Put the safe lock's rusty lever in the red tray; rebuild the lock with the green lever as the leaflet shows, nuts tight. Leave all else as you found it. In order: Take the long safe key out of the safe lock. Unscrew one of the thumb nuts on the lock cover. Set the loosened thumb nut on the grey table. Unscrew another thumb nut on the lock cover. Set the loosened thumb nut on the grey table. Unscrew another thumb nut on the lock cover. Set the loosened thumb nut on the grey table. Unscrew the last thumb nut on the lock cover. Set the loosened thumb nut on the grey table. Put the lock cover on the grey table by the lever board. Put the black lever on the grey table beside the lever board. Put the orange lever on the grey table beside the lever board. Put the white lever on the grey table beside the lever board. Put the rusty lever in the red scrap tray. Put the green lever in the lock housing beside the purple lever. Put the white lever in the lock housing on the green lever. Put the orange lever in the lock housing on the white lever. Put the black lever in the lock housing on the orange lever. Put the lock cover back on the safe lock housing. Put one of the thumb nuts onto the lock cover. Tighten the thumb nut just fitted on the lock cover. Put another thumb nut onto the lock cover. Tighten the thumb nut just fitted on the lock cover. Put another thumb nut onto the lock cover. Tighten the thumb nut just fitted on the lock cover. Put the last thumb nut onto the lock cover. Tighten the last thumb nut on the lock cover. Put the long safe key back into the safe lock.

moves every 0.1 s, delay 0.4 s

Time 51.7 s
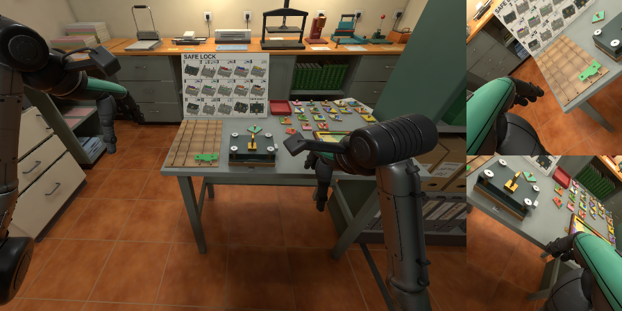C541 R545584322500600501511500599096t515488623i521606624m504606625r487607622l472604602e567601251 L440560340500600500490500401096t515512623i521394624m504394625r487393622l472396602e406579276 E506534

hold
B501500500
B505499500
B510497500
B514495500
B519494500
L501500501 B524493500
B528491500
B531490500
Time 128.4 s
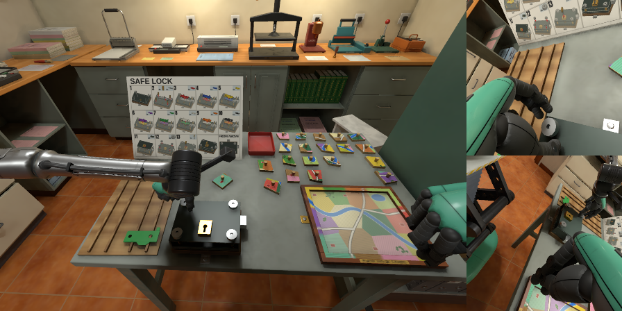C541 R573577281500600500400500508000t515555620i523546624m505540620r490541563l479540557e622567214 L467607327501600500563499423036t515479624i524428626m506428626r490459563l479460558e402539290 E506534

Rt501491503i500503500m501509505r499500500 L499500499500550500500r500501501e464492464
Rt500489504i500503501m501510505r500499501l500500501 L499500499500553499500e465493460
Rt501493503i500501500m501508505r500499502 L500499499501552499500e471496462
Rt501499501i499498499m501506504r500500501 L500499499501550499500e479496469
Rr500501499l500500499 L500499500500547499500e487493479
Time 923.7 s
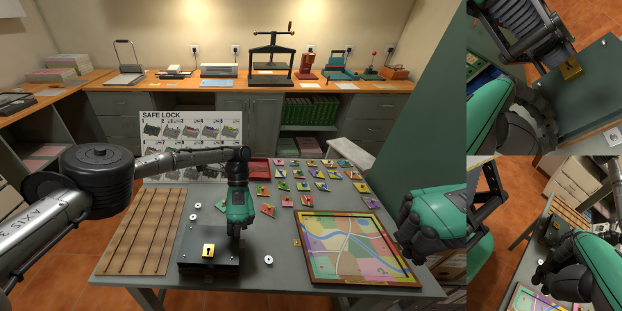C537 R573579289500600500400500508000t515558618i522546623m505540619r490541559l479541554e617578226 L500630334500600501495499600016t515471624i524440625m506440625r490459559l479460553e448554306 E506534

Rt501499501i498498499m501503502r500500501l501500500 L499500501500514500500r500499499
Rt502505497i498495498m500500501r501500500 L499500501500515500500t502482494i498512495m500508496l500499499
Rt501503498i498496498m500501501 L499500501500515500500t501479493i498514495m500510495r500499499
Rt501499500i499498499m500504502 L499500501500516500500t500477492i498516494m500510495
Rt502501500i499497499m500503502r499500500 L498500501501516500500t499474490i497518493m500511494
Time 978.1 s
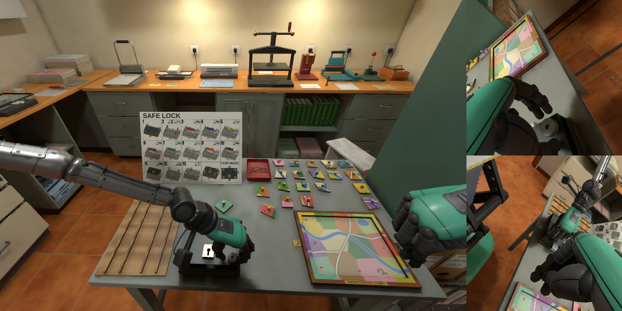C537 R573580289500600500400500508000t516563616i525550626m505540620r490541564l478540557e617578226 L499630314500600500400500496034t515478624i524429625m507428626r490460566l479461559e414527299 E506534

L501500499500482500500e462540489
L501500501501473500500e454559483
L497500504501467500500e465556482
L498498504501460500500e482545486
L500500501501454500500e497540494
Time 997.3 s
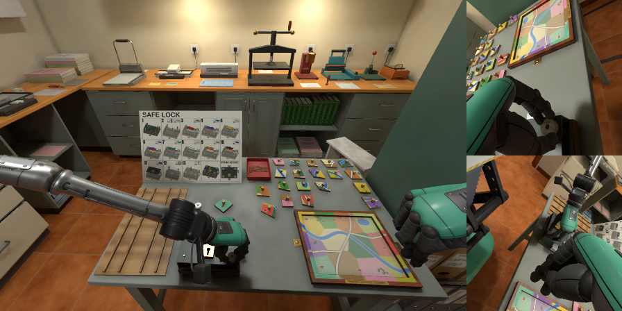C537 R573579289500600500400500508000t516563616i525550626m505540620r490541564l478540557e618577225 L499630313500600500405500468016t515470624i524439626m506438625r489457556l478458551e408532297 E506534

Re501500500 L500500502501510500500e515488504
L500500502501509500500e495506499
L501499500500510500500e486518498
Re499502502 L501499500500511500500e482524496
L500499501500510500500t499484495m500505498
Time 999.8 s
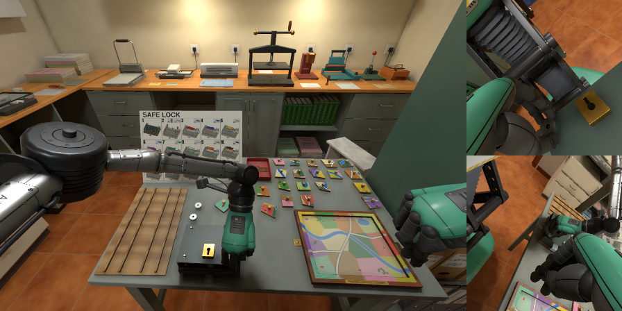C537 R573579289500600500400500508000t516563616i525550626m505540620r490541564l478540557e618577225 L500630313501600501527499596016t515470624i524439626m506438625r489457556l478458551e442546307 E506534

L500499499501522501500t499489497i499506498m500504499
L500500499500513501500t499496499i500502499m500502499
Lt500501500i500499500m500499500
Lt500501500
Lt499502500i499499500m500498500
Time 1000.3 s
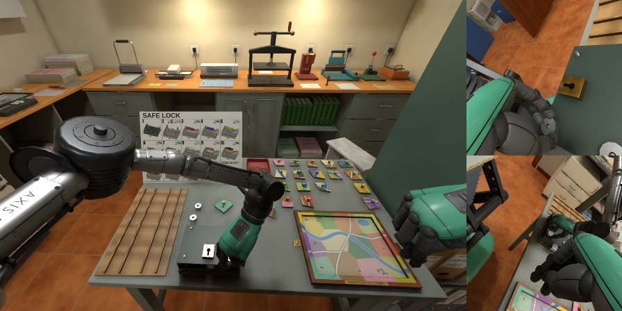C537 R573580289500600500400500508000t516563616i525550626m505540620r490541564l478540557e617577225 L499630313501600500574499567017t516469624i524439626m506437625r489457556l478458551e451544307 E506534

Lt499502500i500498500m500498500
Lt499505500i500493500m500494500r500501501l500501501
Lt499506500i500491500m500494500r500501504l500501504
Lt500504500i499494500l500501503
Lt500502500r500501507l501501505
Ll501501504
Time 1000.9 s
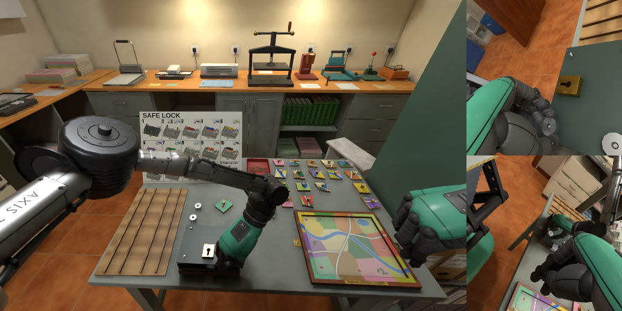C537 R573580289500600500400500508000t516563616i525550626m505540620r490541564l478540557e617577225 L499630313500600500577500563023t516473624i524436626m506434625r489457556l478458551e451544307 E506534

Lr500501505l501501504
hold
hold
Ll500500501
hold
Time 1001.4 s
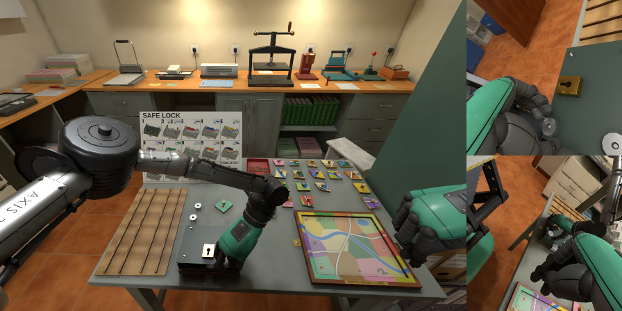C537 R573580289500600500400500508000t516563616i525550626m505540620r490541564l478540557e617577225 L499630313500600500577500563034t515478624i524428626m506429625r490459564l479461558e451544307 E506534

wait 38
L500500500500492500500
L500500500500483500500
L500500500500470500500e486503501
L500500500500461500500e479503501
L500500501500456500500e473504500
L499499501500455499500e468503497
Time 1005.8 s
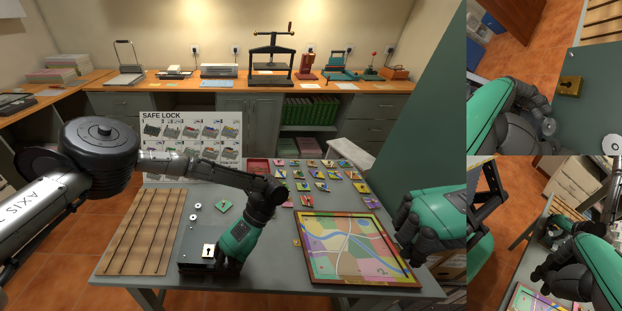C537 R573580289500600500400500508000t516563616i525550626m505540620r490541564l478540557e617577225 L499630313500600500572500569034t515478624i524428626m506429625r490460566l479461560e450545307 E506534

L499499500500455499500e465502496
L499499499500455499500e463500494
L499501499500455500500e461501493
L500499500500455499500e460497490
L500500499500455499500e461496488
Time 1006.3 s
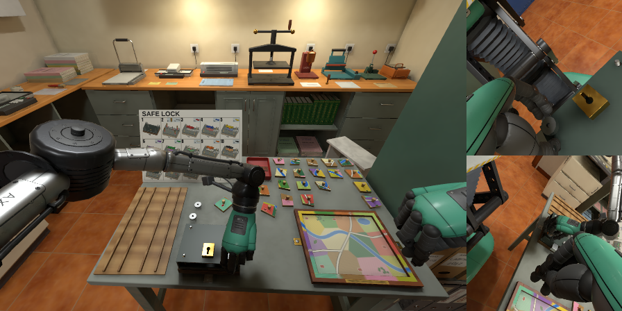C537 R573579289500600500400500508000t516563616i525550626m505540620r490541564l478540557e617577225 L499630314500600501508499600034t515478624i523428626m506429625r490460566l479461560e436546306 E506534

L500499500500457499500t500499500i500502499e464493487
L499500500500466499500t500495499i500504499m500502500r500500499l500500499e473494490
L499500500500476499500t500499500i500501500m500501500r501500500l501500500e482495492
L500500500500488499500t500495499i500502500m500502500
Lt500501500i500499500m500500501
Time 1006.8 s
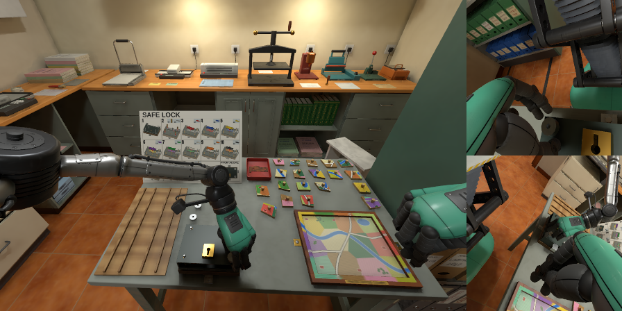C537 R573579289500600500400500508000t516563616i525550626m505540620r490541564l478540557e617577225 L499630314499600501433499574034t515478624i523428626m506429625r490460566l479461560e417544301 E506534

hold
L500500500500500500500t500500501i500502500m500502500l499500500
Lt500497500i500504500m500506499
Lt500496500
Lt500495500i500504500m500505500
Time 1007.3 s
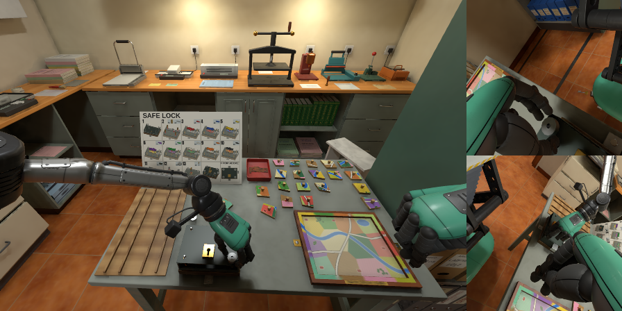C537 R573580289500600500400500508000t516563616i525550626m505540620r490541564l478540557e617578225 L499630314500600500414500551029t515474624i523431625m506430626r491460566l479461560e413543299 E506534

Li500504500m500504500
Lt500496500i500504500m500504500
Lt500497499i500501499m500501499
Lt501488496i499505498m500505497r499500498l501500498
Lt502479493i499509497m500509496r499500497
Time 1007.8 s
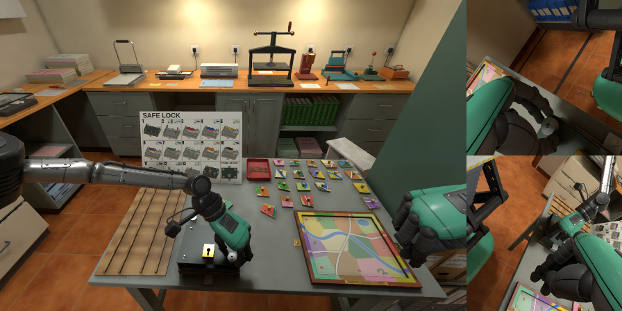C537 R573580289500600500400500508000t516563616i525550626m505540620r490541564l478540557e617577225 L499630314500600500414500551020t515471624i524435625m506437625r491460566l478461560e413543299 E506534

Lt502477492i498511497m500510496l501500497
Lm500510496r500500497
Lt502478492i498511497m499510496r500500497l501500497
L500499500500501500500
L500499500500505500500r500500497l500500498
L500499500500510500500l500500498
L500499500500515500500
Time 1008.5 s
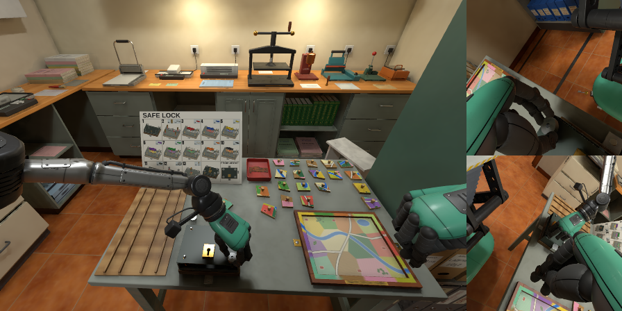C537 R573580289500600500400500508000t516563616i525550626m505540620r490541564l478540557e617577225 L499630314500600500414500551016t515469624i524437625m506439625r490460562l479461556e413543299 E506534

L500499500500519500500i498511496r500499498l500499498
L501499499501520500500
L500499499501520500500e517500507
L500499499500520501500t500478492r500499499l500499499
L500499500500520501500
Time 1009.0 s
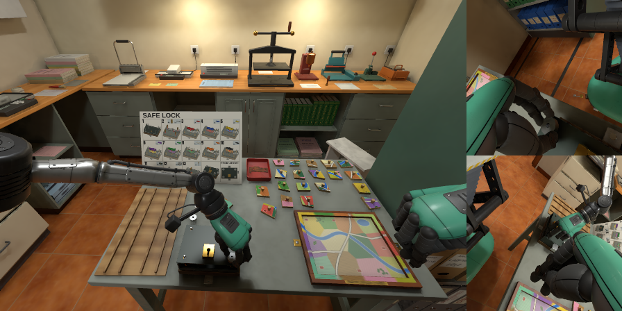C537 R573580289500600500400500508000t516563616i525550626m505540620r490541564l478540557e617577225 L499630314500600500424500565015t516468624i524437625m505439625r490460559l479461553e416546301 E506534

L500499500500520500500
L500499500500520500500t499478492r500499499l500499499
L500499499500521500500
L500499499500521501500e519498505
L500499499500520501500t498479492m501509496r499499499e519497505
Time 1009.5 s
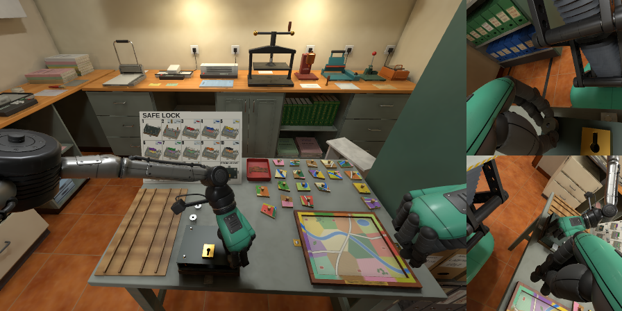C537 R573580289500600500400500508000t516563616i525550626m505540620r490541564l478540557e617577225 L499630314500600501452500588015t517468624i523437625m505440625r490459557l478459551e425547304 E506534

L500499499500520501500e517498504
L499499499500520500500e516499502
L499499499500520500500t496479492e516499502
L499499500501520500500e516498502
L499499500501521500500e515499502
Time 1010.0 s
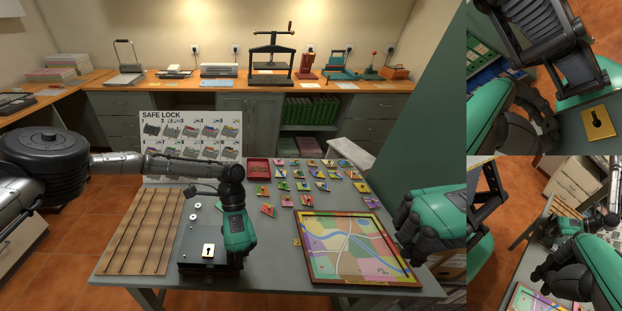C537 R573579289500600500400500508000t516563616i525550626m505540620r490541564l478540557e617577225 L500630314500600500487500599015t518468624i523437625m505440625r490458556l478458550e434546306 E506534

L498499500500521500500e514498501
L498499500500520501500
L498499500500520501500
L498499500500521500500t494479492m500508496
L498499501501521500500
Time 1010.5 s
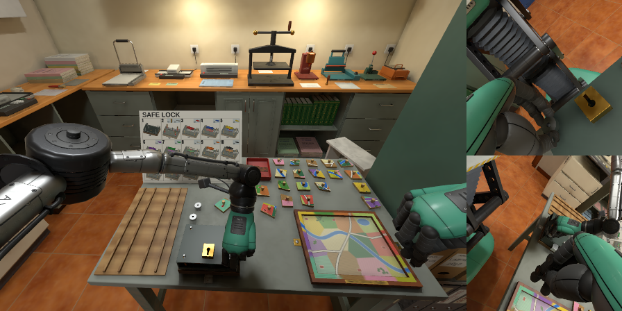C537 R573579289500600500400500508000t516563616i525550626m505540620r490541564l478540557e617577225 L500630313501600501524499597015t518468624i523437625m506440625r490457555l478458550e442546307 E506534

L498499501501521500500e511494500
L499499500500521500500t492479492m501510496e511493500
L500499500500519501500
L500499500500515501500
L501499500500510500500t490479491i499509497
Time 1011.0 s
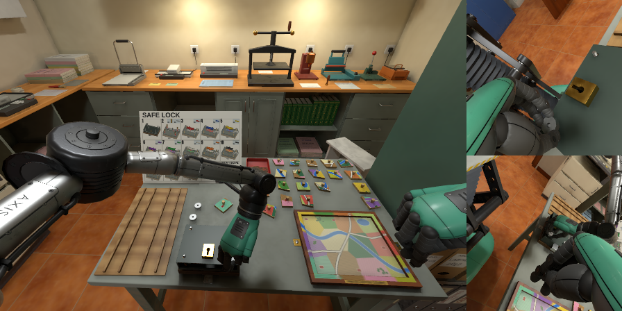C537 R573579289500600500400500508000t516563616i525550626m505540620r490541564l478540557e617577225 L499630313501600501557499582015t519468624i523437625m505439625r490457555l478458550e448545307 E506534

hold
L500499499501502500500
Lt489479491i499508497
L500499500500501500500
hold
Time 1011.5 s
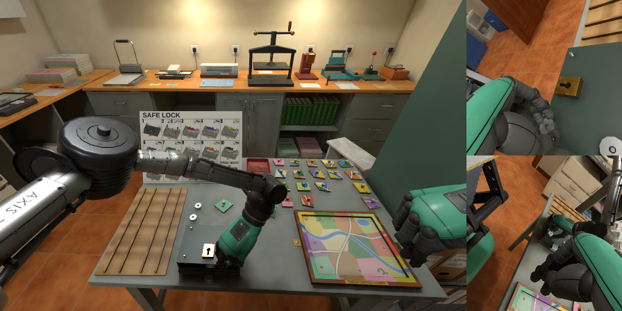C537 R573579289500600500400500508000t516563616i525550626m505540620r490541564l478540557e617577225 L499630313500600500576500564015t520468624i524439624m506438625r490457555l478458550e451544307 E506534

hold
Lt498483494i498507498m500510496
Lt500493498i499503499m500504498
Lt501500500i500499500m500499500
Lt501501500
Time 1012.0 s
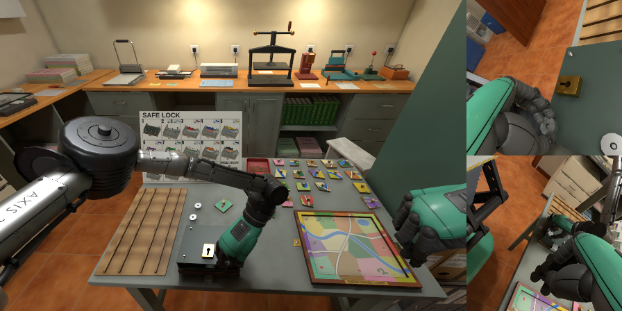C537 R573579289500600500400500508000t516563616i525550626m505540620r490541564l478540557e617577225 L499630313500600500577500564015t511468623i524438624m506438625r490457555l478458550e451544307 E506534

Lt500501500i500499500m500498500
Lt500502500i500498500m500498500
Lt500504500i500495500m500495500r500500501
L500500500t502507500i500493500m500492499r500501502l500501501
Lm500494500r500502506l501502505
Lt502503501i499497501m500498500r500501504l501503505
Lt502501501r500501507l501501506
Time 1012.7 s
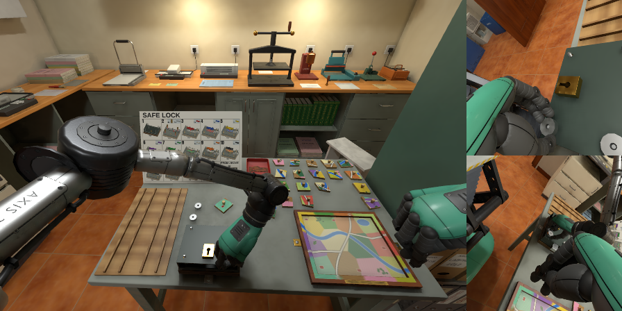C537 R573579289500600500400500508000t516563616i525550626m505540620r490541564l478540557e617577225 L499630314500600500577500564023t512472624i525434625m506434626r490457556l478458550e451544307 E506534

hold
Lr500501504l500499503
Lr500500502l500500502
hold
hold
